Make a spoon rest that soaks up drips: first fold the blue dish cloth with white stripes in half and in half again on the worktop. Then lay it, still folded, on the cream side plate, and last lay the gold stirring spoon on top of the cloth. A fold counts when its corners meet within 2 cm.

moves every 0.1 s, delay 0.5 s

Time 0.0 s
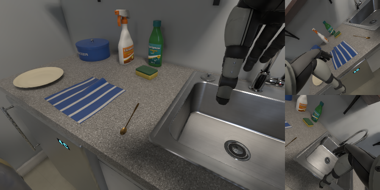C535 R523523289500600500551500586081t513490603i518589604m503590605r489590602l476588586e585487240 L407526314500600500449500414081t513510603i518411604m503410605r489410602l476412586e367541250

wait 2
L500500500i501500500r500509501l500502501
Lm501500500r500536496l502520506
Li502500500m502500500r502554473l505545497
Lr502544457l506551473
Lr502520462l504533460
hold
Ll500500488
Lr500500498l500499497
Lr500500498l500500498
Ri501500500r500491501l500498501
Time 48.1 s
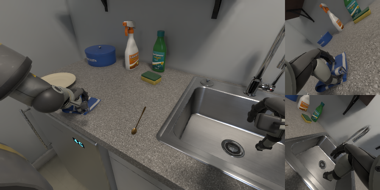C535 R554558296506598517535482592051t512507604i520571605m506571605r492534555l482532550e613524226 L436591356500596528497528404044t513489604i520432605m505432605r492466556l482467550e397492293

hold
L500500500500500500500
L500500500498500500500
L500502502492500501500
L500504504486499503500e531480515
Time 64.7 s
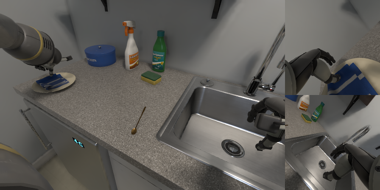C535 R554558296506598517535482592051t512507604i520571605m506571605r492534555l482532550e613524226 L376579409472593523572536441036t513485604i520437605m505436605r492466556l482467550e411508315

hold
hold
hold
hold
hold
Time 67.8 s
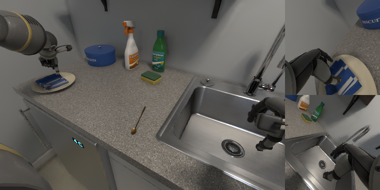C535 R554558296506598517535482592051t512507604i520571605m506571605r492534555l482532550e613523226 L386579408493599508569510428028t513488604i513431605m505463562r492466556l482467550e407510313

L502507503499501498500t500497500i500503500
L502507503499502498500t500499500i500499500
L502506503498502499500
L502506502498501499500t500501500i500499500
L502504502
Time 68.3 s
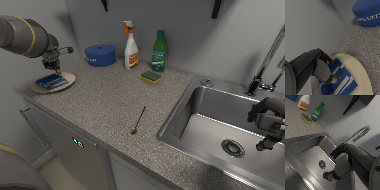C535 R554558296506598517535482592051t512507604i520571605m506571605r492534555l482532550e613523226 L387583410496600504567505426023t513485604i513437605m505463562r492466555l482467550e408514315

hold
hold
hold
hold
L500501500500501500500
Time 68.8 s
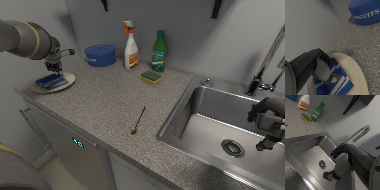C535 R554558296506598517535482592051t512507604i520571605m506571605r492534555l482532550e613523226 L388586411499600501565502424022t513485604i513436605m505463562r492466555l482467550e409517317

L501504500499503499500
L502508501499504498500
L501510501499503499500
L500510501
L500508500
L501507500
L501506500
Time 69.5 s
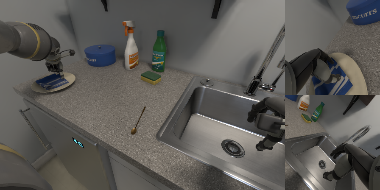C535 R554558296506598517535482592051t512507604i520571605m506571605r492534555l482532550e613523226 L389588411500600500563500422023t513485604i513436605m505463562r492466555l482467550e409519317

hold
L499504500
hold
hold
Lt502501501
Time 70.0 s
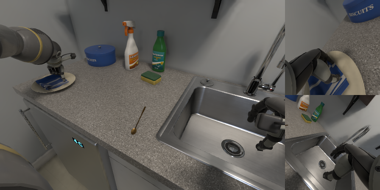C535 R554558296506598517535482592051t512507604i520571605m506571605r492534555l482532550e613524226 L389591412500600500562500421022t512484604i513436605m505463562r492466555l482467550e410521318

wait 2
L500503499t502506500i500497500
L501503498t502509500i500495500
L501503498t502510500
L501503498t501508500i500497500
L500503498t501506500
Lt500504500
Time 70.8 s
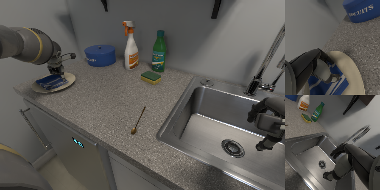C535 R554558296506598517535482592051t512507604i520571605m506571605r492534555l482532550e613524226 L389591411500600500562500421022t512485605i513436605m505463562r492466555l482467550e409521318

hold
Lt499501500
Lt499500500i500502500
Lt499491500i500508500m500500499l500500499
Lt500485499i501514498m500500497r500500497l500500498
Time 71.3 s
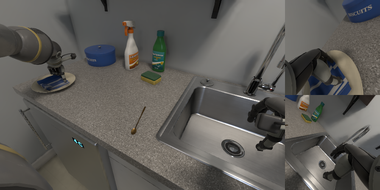C535 R554558296506598517535482592051t512507604i520571605m506571605r492534555l482532550e613524226 L389591410500600500562500421034t514494604i513431605m505463562r492466555l482467550e409520317

Lt500482498i501515497l501500498
Lt500487498i501509498m500500497l501500498
Lt500494499i500503500m500500497r500500498l501499498
L500502500t500499500i500500501r500500498l500500498
Lt499501501i499499501m500500497r500500498l500500498
Lt499502501i499498501m500500499r500499499l500499499
Lm500500501r500499500l500499500
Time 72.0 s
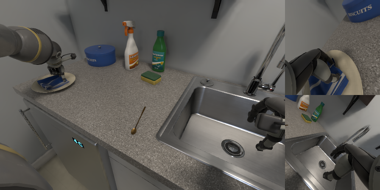C535 R554558296506598517535482592051t512507604i520571605m506571605r492534555l482532550e613524226 L389591410500600500562500421011t513478603i514447603m505463559r492466553l483467548e409520317

L499503500499500500500t500502501m500500502r500500501l500500501
Lm500500503r500500502l500500502
Lr500500502
L500503499500500500500t500502501m500500502r500500502l500500502
Lm500500502
hold
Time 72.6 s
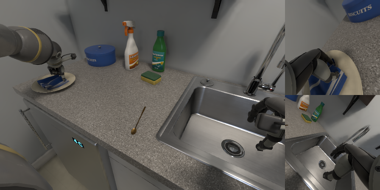C535 R554558296506598517535482592051t512507604i520571605m506571605r492534555l482532550e613523226 L390591410500600500562500421011t513477603i513445605m505464557r492466551l482466546e409520318

Lt499506501i501498500r500500501
L499504500t498516501i502495501
Lt498516501i502495501
Lt498515500i502495500
Lt499511500i503495500
Lt499508500i502495500
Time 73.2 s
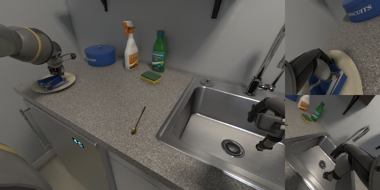C535 R554558296506598517535482592051t512507604i520571605m506571605r492534555l482532550e613524226 L390591410501600500562499421011t513477604i513444605m505464560r492466554l482467548e409520318

Li502494500
Li501494500
hold
hold
hold
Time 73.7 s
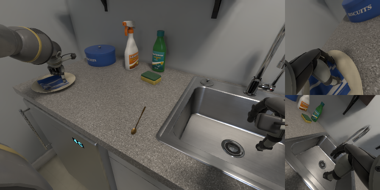C535 R554558296506598517535482592051t512507604i520571605m506571605r492534555l482532550e613524226 L390591410501600499562499421032t510495605i517437605m505464560r492466554l482467548e409520318

L499504500498500499500
L499504500497500498500
L499504500497500499500
hold
hold
Li500493500
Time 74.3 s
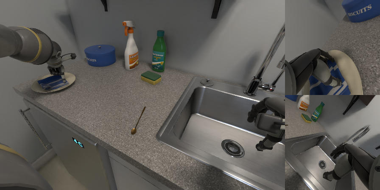C535 R554558296506598517535482592051t512507604i520571605m506571605r492534555l482532550e613524226 L390591410501600499561499421036t510496605i518432605m505464560r492466554l482467548e409521318

Li500492500
hold
hold
Li500495500
hold
hold
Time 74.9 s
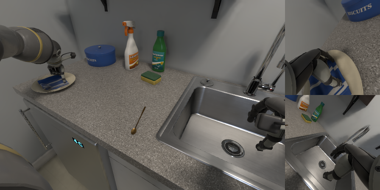C535 R554558296506598517535482592051t512507604i520571605m506571605r492534555l482532550e613524226 L390591411502600497561496421037t510497605i517431605m505464560r492466554l482467548e409522319

Li500496500
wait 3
L499501499i501496500
L499497499
L500491499
L502484498500499500500i500497500
L508476494501497500500
L514473490501494501500
L514478490501494501500
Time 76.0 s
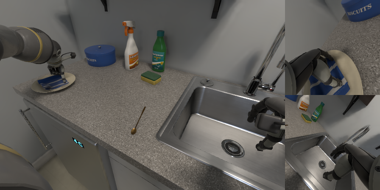C535 R554558296506598517535482592051t512507604i520571605m506571605r492534555l482532550e613524226 L389590410502600496561496421041t510497605i517424605m505464560r492466554l482467548e409521318

L507490494501497501500
hold
L499501501
hold
hold
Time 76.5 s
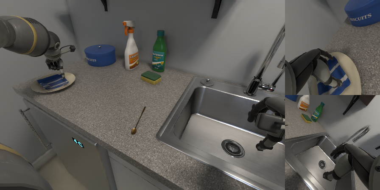C535 R554558296506598517535482592051t512507604i520571605m506571605r492534555l482532550e613523226 L394580408502600498566497425043t510498605i518420605m505464560r492466554l482467548e407512314

Lt500501500
Lt501504500i498497500m500500501
Lt502508500i497495500l500501501
Lt503510499i496494499m500500502r500500501l500500501
Lt502508499i497495499
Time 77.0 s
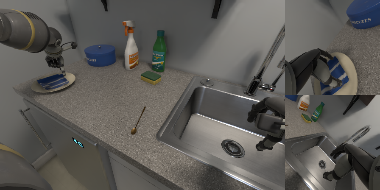C535 R554558296506598517535482592051t512507604i520571605m506571605r492534555l482532550e613523226 L394578407501600498567498426043t510498605i518420605m505464560r492466554l482467548e407511314

Lt501505499i498496499l501500501
hold
hold
L512499493500498500500i500501500
L525497486500496500500t500496501i500504501
L537495481500494500500t500493501i500507501
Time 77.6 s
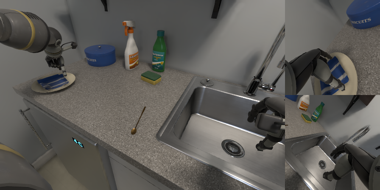C535 R554558296506598517535482592051t512507604i520571605m506571605r492534555l482532550e613523226 L394579407501600498567498426057t513508604i514413605m505464562r492466555l482467549e407511314

L543495477500492500500t500491498i500507496
L546495475500491501500t500490492i500507491
L547495474500492501500t500489488i500507489e520474497
L547495474500492500500t500490488i500506488e522477499
L547495474500491500500t500490493i500507493e517484499
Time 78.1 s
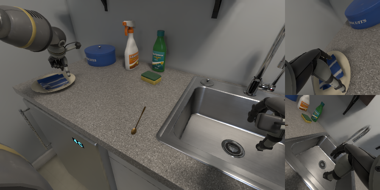C535 R554558296506598517535482592051t512507604i520571605m506571605r492534555l482532550e613523226 L403578402501600499571498429053t513506604i513418606m505464563r492466555l483467550e408505312

L547495475500491500500t501490497i501509496e512491500
L546496474500492500500t501490499i501510499e510497503
L545498473500492500500t501490499i501511500e507501504
L544501470500492500500t500499499i500501499m500500499e507504506
L541505467499493499500t499506500i500501500m500499500e509506508
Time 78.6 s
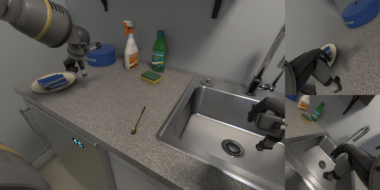C535 R554558296506598517535482592051t512507604i520571605m506571605r492534555l482532550e613523226 L428575388500600500581499441030t513490591i513431592m505464563r492466555l483467550e417493311

L539508465499493499500t499504500i500502500m500499500e508507508
L538510464500493500500t500499500m500500501e510511511
L537511464500493500500e512511512
L537511464500494500500t501496500e519508511
L537511464500494500500t501496500i500501500e521510512
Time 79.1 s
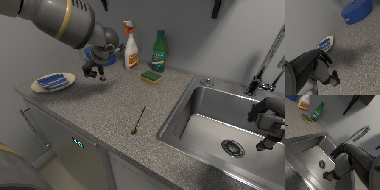C535 R554558296506598517535482592051t512507604i520571605m506571605r492534555l482532550e613523226 L452574373500600500589500454017t514482590i514440591m505463562r492466555l483467550e422493313

L537512464500493500500t500497499i500504499m500500499l500500499e524510512
L535513466499494500500t500500501i500501500l499500500e527514513
L533514471499496500500t500501500l499500500e527512511
L530514477t500499501l500500501e525514510
L524512482t500498500l501500500e519516509
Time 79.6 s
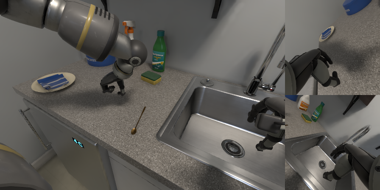C535 R554558296506598517535482592051t512507604i520571605m506571605r492534555l482532550e613523226 L470579356500600500593500463014t514480590i514444591m505463563r492466555l483467550e428497318

L518510486e515512506
L510506493
hold
hold
hold
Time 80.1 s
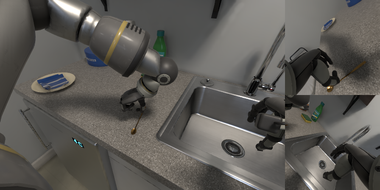C535 R554558296506598517535482592051t512507604i520571605m506571605r492534555l482532550e613523226 L489587339500600500596500471011t514478591i514445591m505463562r492466555l482467550e444506325

hold
hold
L499507501501501500500
L498514502
L499516501e500511504
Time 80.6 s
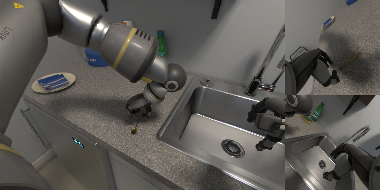C535 R554558296506598517535482592051t512507604i520571605m506571605r492534555l482532550e613524226 L491589338500600500596500471010t514477591i514445591m505463562r492466555l482467550e446507326

L500513501e498513505
L499512500e498515505
L500510500e498511503
L500506500e499506501
hold
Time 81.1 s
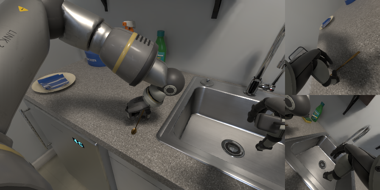C535 R554558296506598517535482592051t512507604i520571605m506571605r492534555l482532550e613524226 L491593338500600501595500470010t514477591i514445591m505463562r492466555l482467550e447510326

Li500499501
hold
Lt501499500i500501501
Lt500496500i500504501
hold
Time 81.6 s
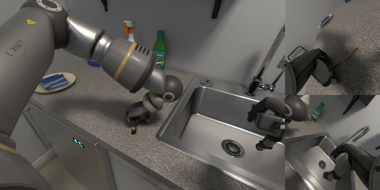C535 R554558296506598517535482592051t512507604i520571605m506571605r492534555l482532550e613524226 L491597338500600501595500470010t514477590i515445591m505463562r492466555l482467550e446515328

L501501500t500496500i500504500
Li500504500
Li500504501
Lt500499500i500504501
Lt500498501i500504501
Lt500497500i500504500
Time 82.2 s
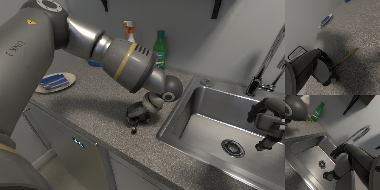C535 R554558296506598517535482592051t512507604i520571605m506571605r492534555l482532550e613524226 L491597338500600501595500470005t514473590i515448591m505463562r492466555l482467550e446515328

Lt500496500i500504500
Lt500496500i500504500
Lt500501500i500500501
Lt501498499i501502499l500500499
Lt501497498i501503498m500500497r500500497l500500498
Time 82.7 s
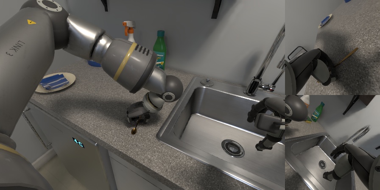C535 R554558296506598517535482592051t512507604i520571605m506571605r492534555l482532550e613524226 L491597338500600501595500470000t514471591i516454591m505464562r492466555l482467550e446514328

Lt501495498i501504498
Ll500500498
Lm500500497r500500498l500500498
Lr500500498
Lt500497499m500500497r500500498l500500498
L500500500
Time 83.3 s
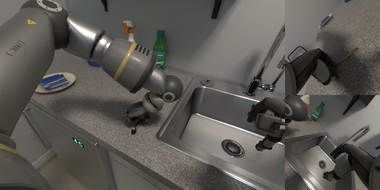C535 R554558296506598517535482592051t512507604i520571605m506571605r492534555l482532550e613524226 L491597338500600501595500470000t515469590i517456591m505463560r492466553l482467548e446514328

L500498500
L500496501m500499499r499499499l500499499
L499491501
L497487502t501496498
L494482504
L489479507
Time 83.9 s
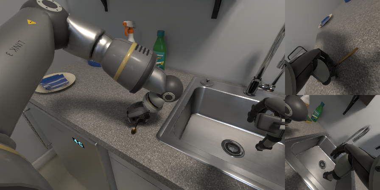C535 R554558296506598517535482592051t512507604i520571605m506571605r492534555l482532550e613524226 L491597338500600501595500470000t515468590i517456591m505463556r492466550l482467545e446514328

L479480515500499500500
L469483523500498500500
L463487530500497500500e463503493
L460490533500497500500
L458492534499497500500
